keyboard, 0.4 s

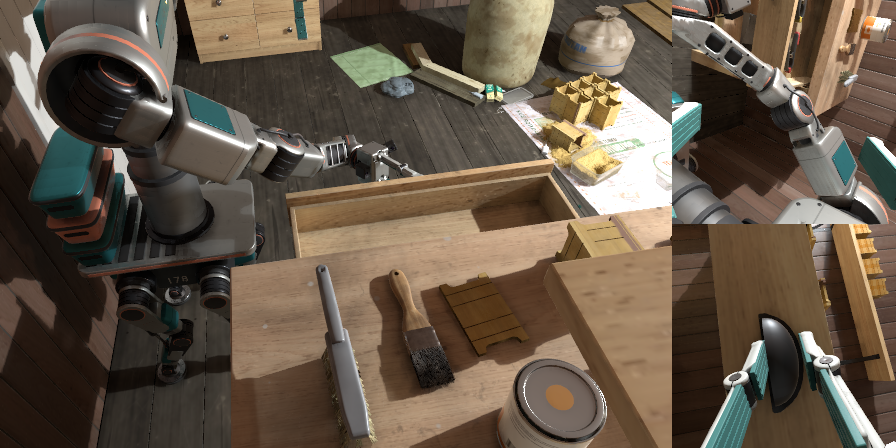R 156 838 925, 64 -17 -75, -2 -98 20, 32. L -104 551 1207, 13 53 -84, 8 -85 -52, 144. Camera 884, -3 72 69, 100 4 0

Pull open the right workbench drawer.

R> a1 w10 i1 x32
